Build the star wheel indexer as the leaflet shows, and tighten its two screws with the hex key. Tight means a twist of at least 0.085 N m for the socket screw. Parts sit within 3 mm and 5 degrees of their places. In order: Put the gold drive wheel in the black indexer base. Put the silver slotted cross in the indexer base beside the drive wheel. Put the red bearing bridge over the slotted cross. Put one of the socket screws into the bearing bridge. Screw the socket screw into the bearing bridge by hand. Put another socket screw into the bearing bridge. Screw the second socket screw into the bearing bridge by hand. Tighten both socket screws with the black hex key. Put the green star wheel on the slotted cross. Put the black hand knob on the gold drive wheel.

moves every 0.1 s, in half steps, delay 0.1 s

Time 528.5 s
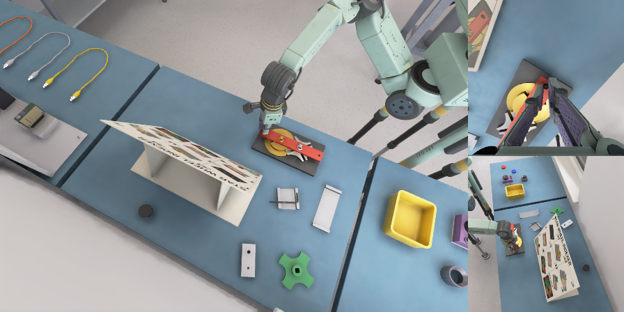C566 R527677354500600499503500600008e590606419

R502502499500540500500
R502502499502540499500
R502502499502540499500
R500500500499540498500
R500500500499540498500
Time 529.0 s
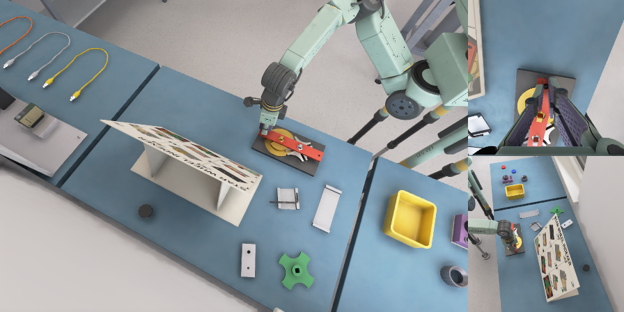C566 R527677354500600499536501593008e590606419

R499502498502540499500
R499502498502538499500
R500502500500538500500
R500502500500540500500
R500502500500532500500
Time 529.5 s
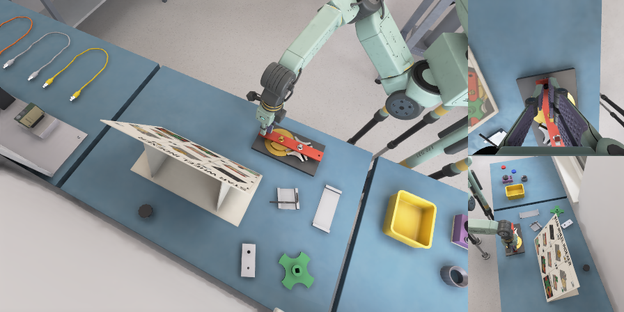C566 R527677354500600499568500574008e589606419

hold
hold
R500500500502500499500
hold
hold
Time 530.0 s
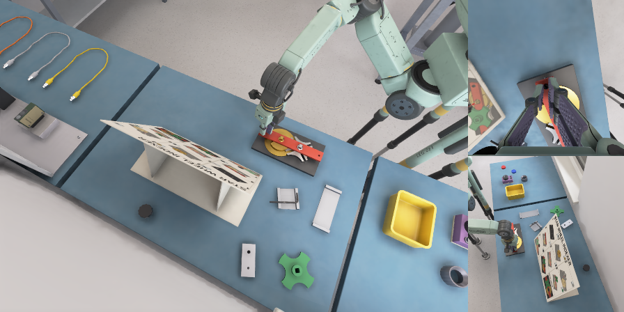C566 R527677354501600500573500569008e589606419

R501502502500498500509e495510507
hold
R500500500
hold
hold
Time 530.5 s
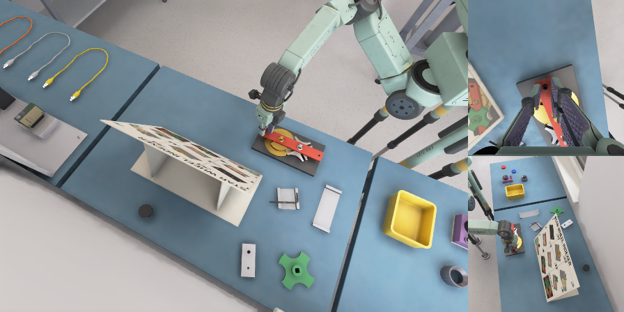C566 R527677354501600500572500569017e588607420

hold
R500500497500482500500e487528513
R502500499500462500500e476560525
R503500500500440500500e467588533
R501500502500424500500e471578524
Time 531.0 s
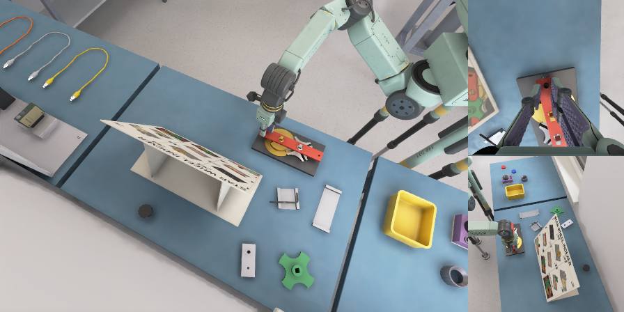C566 R528677354501600500552500585017e584618424

R501500502500416500500
R501500502500414500500
R501498504500414500500
R499500506498414501500
R499500506498414501500e498514504
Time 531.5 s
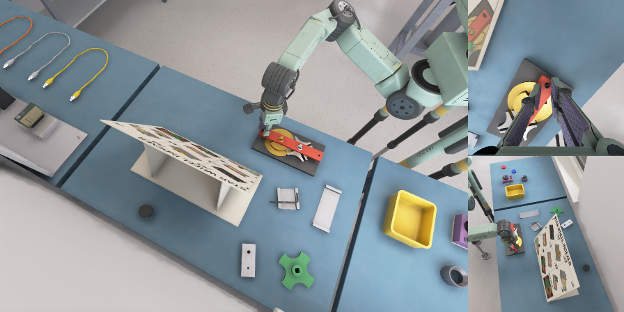C566 R528676355500600499475501597017e581628426

R500500503500414500500
R497500503500414500500
R495500504500414500500
R494500502500412500500
R496500501500414500500
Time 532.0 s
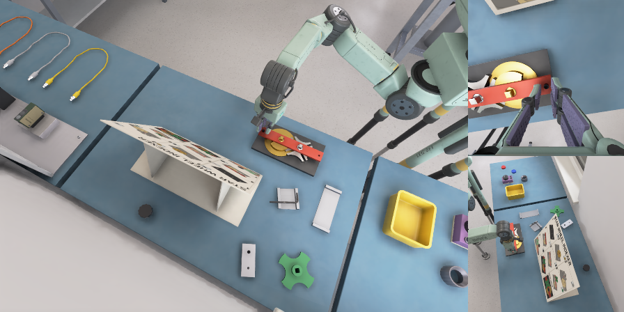C566 R527676355501600499413501549017e579633427

R496500501498414501500e497508500
R497500503500416503500e503490500
R496500501501414502500
R496500498500414500500
R496502498500414500500e500494497
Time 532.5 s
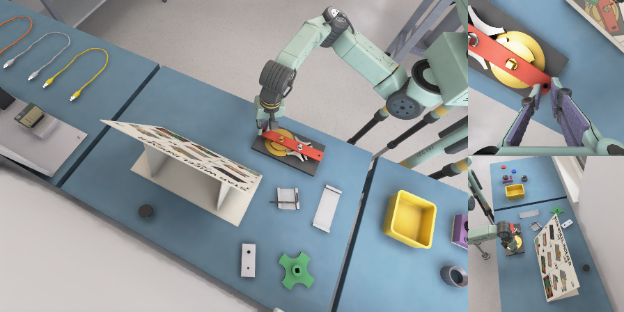C566 R525676355500600500404500471017e578635426

R496500498500414500500e504484499
R497498497500414500500
R497502497498412501500
R497502497498416501500e496510498
R497500497500414500500
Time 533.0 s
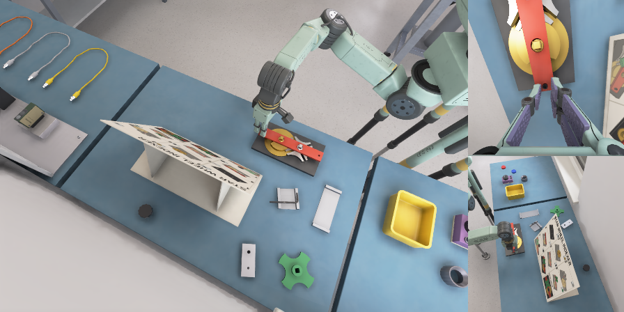C566 R525677355500600499454499411017e578635426

R499500496500414500500e499494496
R499500496500414500500e506482498
R500500497501414502500
R502500496500416500500
R502502496500432500500
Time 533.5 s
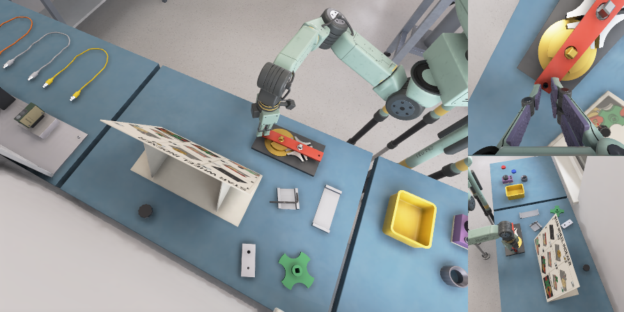C566 R525677353501600500531499405017e577634424

R502500499498450501500
R502498499498474501500
R500500500500492500500
hold
hold
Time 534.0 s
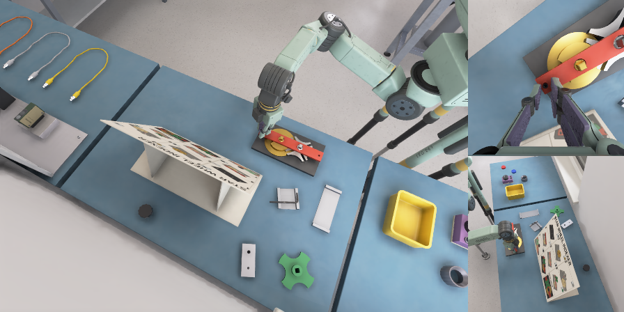C566 R525677353500600499552499415017e577636425

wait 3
R500500500500500500491
R498500501
hold
R500500500
hold
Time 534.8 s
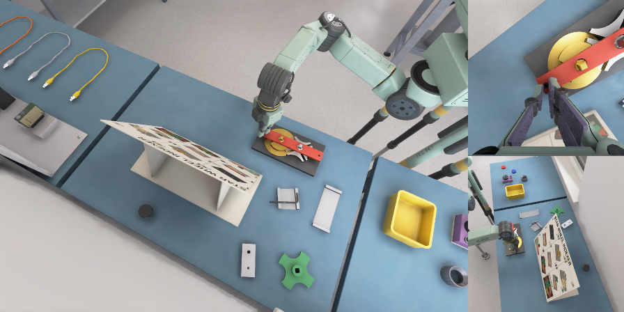C566 R525677353500600499552499415009e577636425

R500500500500500500497
hold
hold
R500500500500510500500
R498500501500526500500
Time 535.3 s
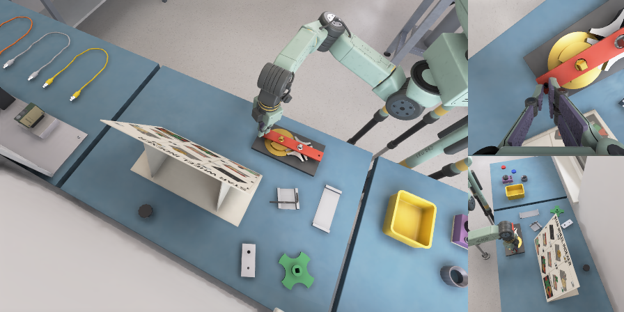C566 R525677353500600499550499413009e577636425

R500502503500536500500
R500502503500540500500
R500502503500540500500
R500502503502540499500
R500502503502540499500
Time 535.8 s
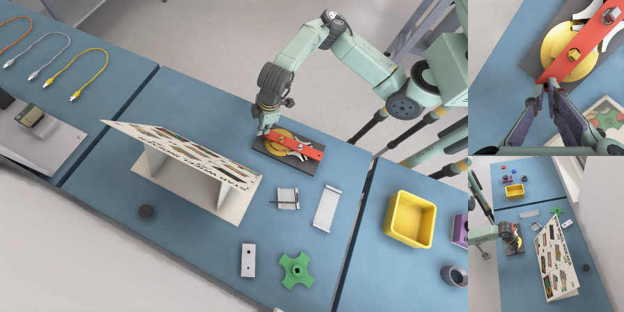C566 R525677354500600499516499401008e578634425

R500500503500540500500
R500502503500540500500
R500502503500540500500
R501502502500540500500
R501500502500540500500
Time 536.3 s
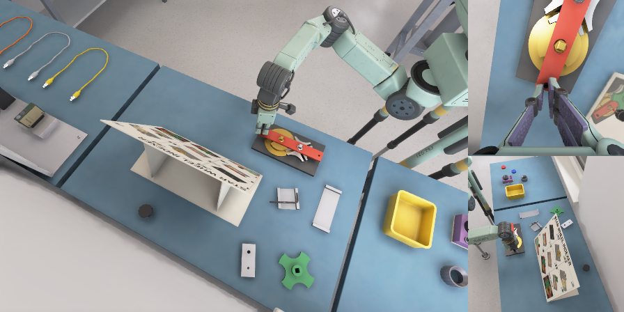C566 R524677355500600499479499402008e579632425

R501500502502538499500
R501500502502540499500
R501502502500540500500
R501502502500540500500
R503502503500540500500
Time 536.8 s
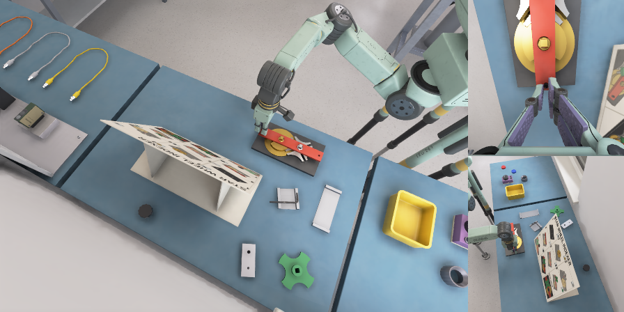C566 R525677355500600499445500417008e580629426

R503502503500540500500
R503500503500540500500
R501500502502538499500
R501502502502538499500
R501502502500540500500
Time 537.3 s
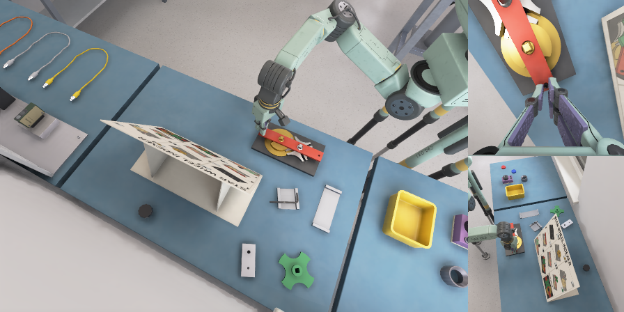C566 R525677356500600500418500442008e582626426

R501502502500540500500
R504502502500540500500
R504500502500540500500
R503500500502540499500
R503502500502538499500
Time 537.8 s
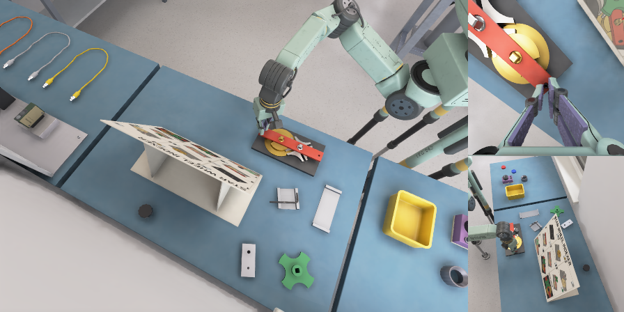C566 R526677356500600500403500477008e583623426

R503502500500540500500
R503502500500540500500
R503502500500540500500
R503500500499538498500
R503502500499540498500
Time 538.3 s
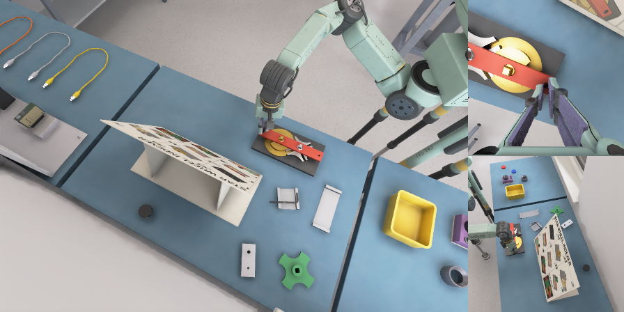C566 R526677356500600499401500514008e585620425

R503500500502540499500
R503500500502538499500
R503502500502540499500
R503502500500540500500
R503502500500540500500
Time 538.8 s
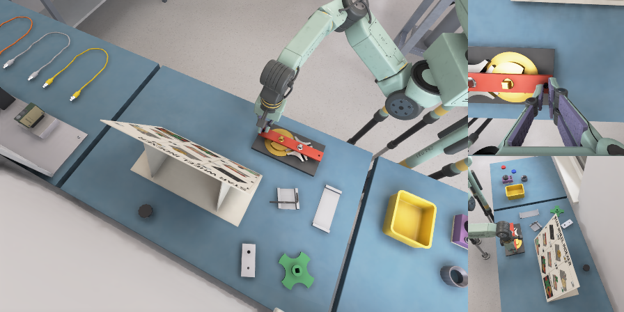C566 R527677356500600499413501549008e586616424

R502502499502540499500
R502502499502540499500
R503500500500540500500
R503500500500538500500
R502500499502540499500
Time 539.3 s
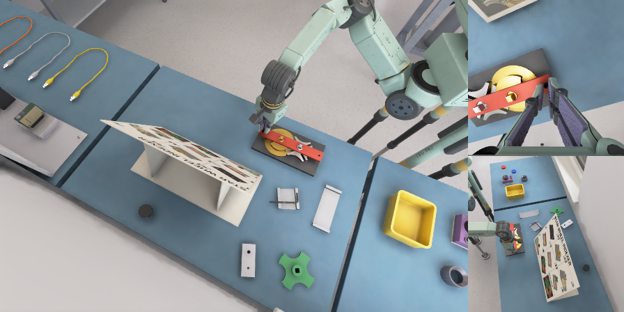C566 R527677356500600499437501578008e588612423

R503502497502540499500
R502502499500538500500
R502502499500538500500
R502502499502540499500
R502500499502540499500
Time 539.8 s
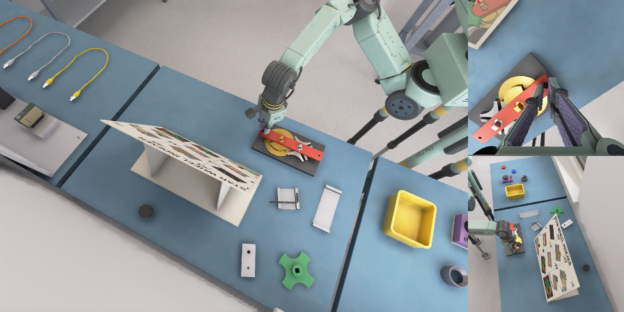C566 R528677355500600499470501595008e589608421

R502502499502540499500
R502502499500534500500
R502500499500524500500
R502500499500516500500
R502500499502512499500
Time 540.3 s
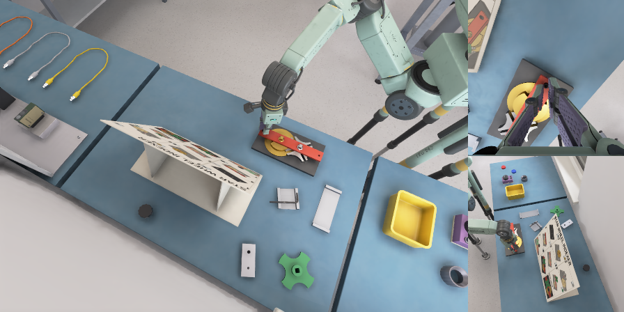C566 R528677355500600499497501600008e590606420

R502502499502512499500
R500502500499512498500
R500502500499514498500
R500500500500514500500
R500500500500498500500
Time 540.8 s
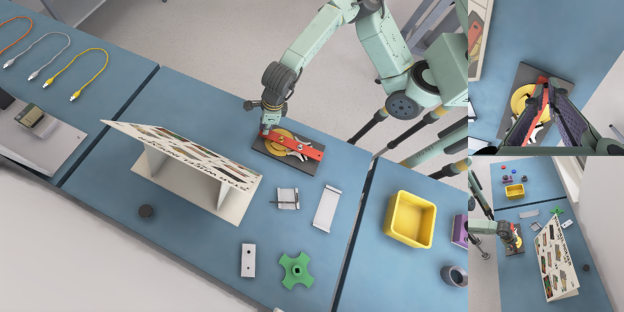C566 R528677354500600499509501600008e590606420

hold
hold
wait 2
R500500500500502500500
R500500500500504500500e497506503
R500500500500506500500e495512507
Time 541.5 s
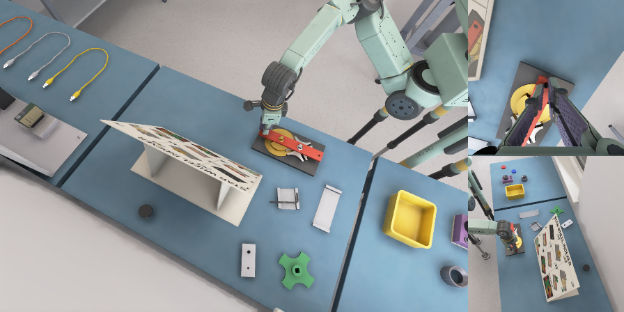C566 R528677354500600499507501600008e589607420

R500500500500506500500e494514508
R500500500500498500500e503494497
hold
hold
hold
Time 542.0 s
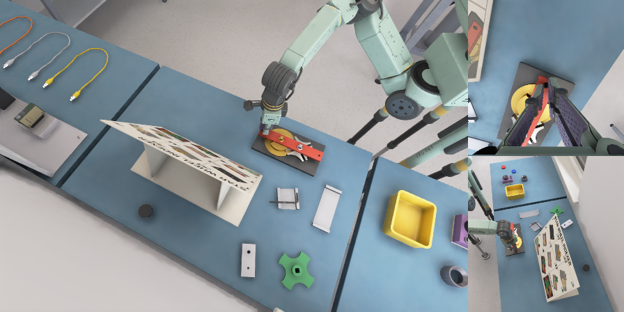C566 R528677354501600499507501600008e589607420

hold
R500500500500492500500e495510507
R498500501500484500500e491520511
R498500501500480500500e489526512
R500500500500482500500e491526511
R500500500500482500500e491524511
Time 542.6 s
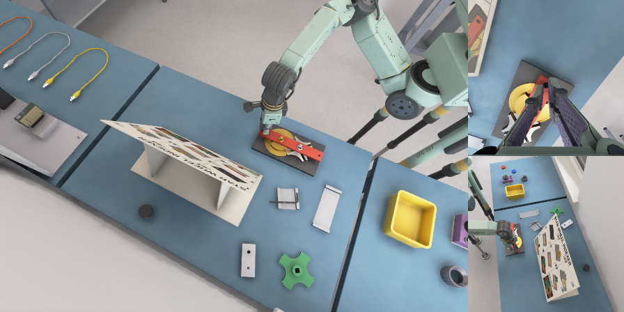C566 R528677355501600499496501600008e587612422

R500500500500480500500e491526511
R500500500500480500500e491526511
R500500500498482501500e492526509
R500500500498482501500e492524509
R500500500500482500500e491524508
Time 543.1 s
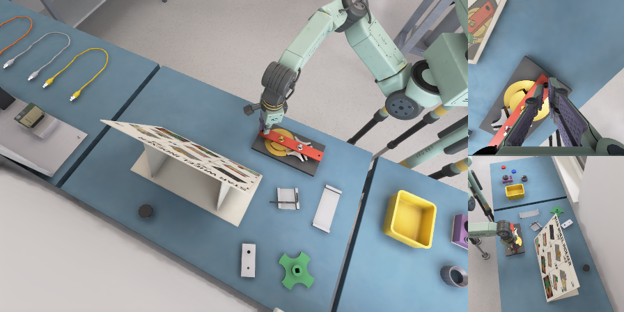C566 R528677355500600499479501598008e585619425

R500500500500488500500
hold
hold
hold
hold
R499500498500500500510
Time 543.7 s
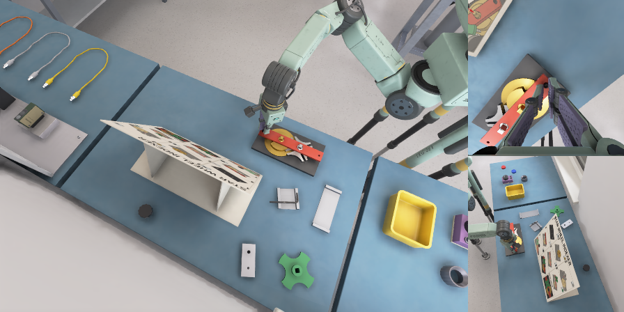C566 R528677355500600499473501596008e584620426

hold
hold
hold
R501500502
hold
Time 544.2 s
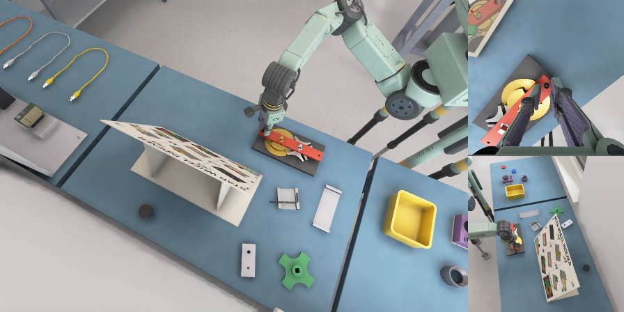C566 R528677355500600499472501596018e584620425

hold
hold
R499486498500496500500e493514501
R499474498500492500500e490522501
R500468500500488500500
R501468502502484499500
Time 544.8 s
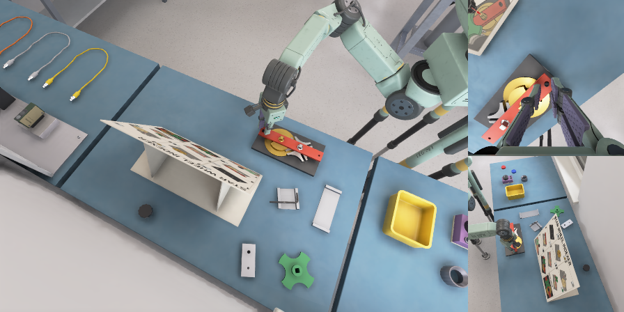C566 R528673355500600499469501595018e583623426

R500470500502476499500
R502476499500472500500
R502480499500470500500
R502482496500470500500
R502484496500470500500
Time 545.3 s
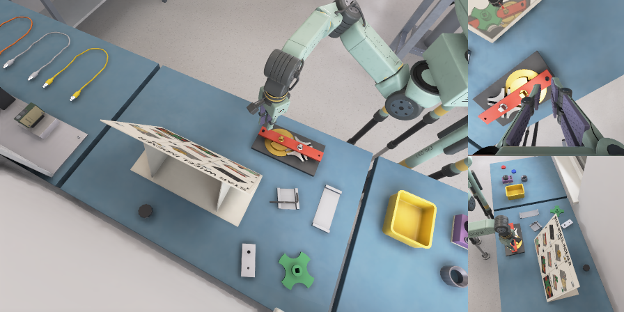C566 R528666355500600500447501585018e583622424

R502486496500470500500
R501488494500470500500
R502490493500470500500
R504490492500470500500
R504490492500470500500e498494494
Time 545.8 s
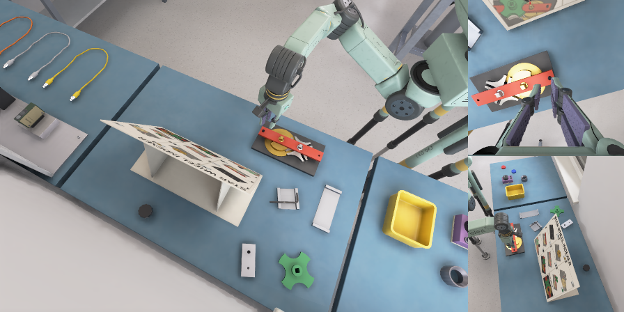C566 R528663353500600500426501567018e581623423

R502492490500470500500
R502494490500470500500
R502496490500470500500
R504496489500470500500
R504496489500474500500
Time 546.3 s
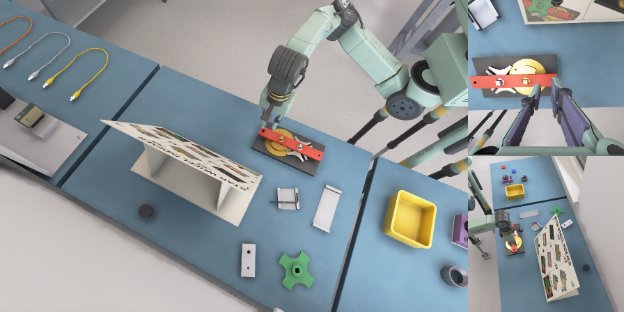C566 R529661351500600500410500543018e580623421

R504498489500476500500
R502500490500482500500
R502500493500488500500
R502500496500494500500
hold
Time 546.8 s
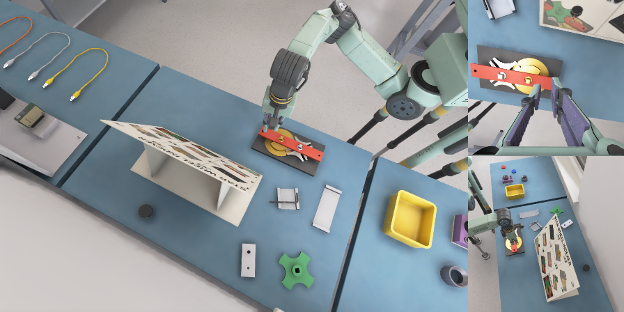C566 R530661348500600500404500527018e578624420

hold
hold
B500500504
B500500516
B500500532
B500500547
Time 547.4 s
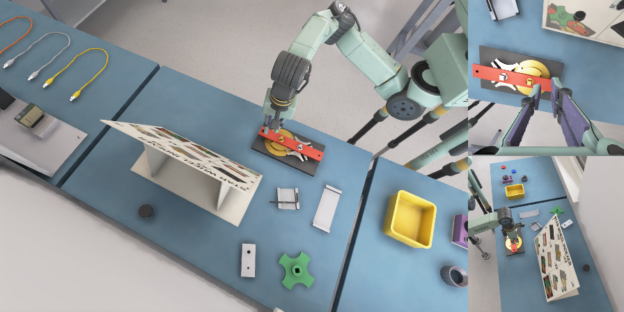C566 R531661343501600500403501524018e576624414

B500500559
B500500565
B500500564
B500500561
B500500553
